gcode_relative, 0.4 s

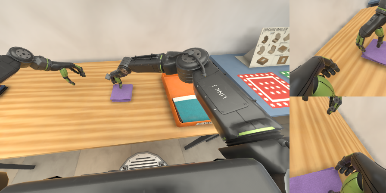R 584 141 56, -1 7 -100, 75 66 4, 50, tips 15 14 124, 21 80 125, 4 79 125, -12 80 121, -28 82 109. L 572 355 134, -8 -22 -97, -85 52 -5, 62, tips 15 -9 125, 21 -85 126, 4 -85 125, -13 -86 122, -27 -84 110. Base. Head -5 52. Camera 98 -3 528, 61 -6 -79, -9 -100 0

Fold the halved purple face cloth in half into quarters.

T1 G91 G1 X1.4 Y2.1 Z-17.1 A-0.1 B0.0 C-0.6 S50.2
